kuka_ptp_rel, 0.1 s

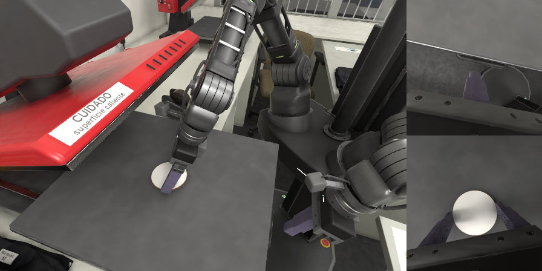R joints -18 35 13 97 -53 59 88, 568 -50 142, 32 -19 -93, -51 -86 0, 91. L joints -47 -17 -49 143 -29 38 -28, 373 198 119, 24 -25 -94, -71 -70 0, 0. Torso joints 583. Camera 668 317 599, -35 -67 -66, -90 44 3

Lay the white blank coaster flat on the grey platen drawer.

R: PTP_REL {A1 0.03, A2 0.02, A3 -0.05, A4 0.08, A5 -0.06, A6 -0.12, A7 0.04}
R: GRIP(110.0)
L: GRIP(1.1)
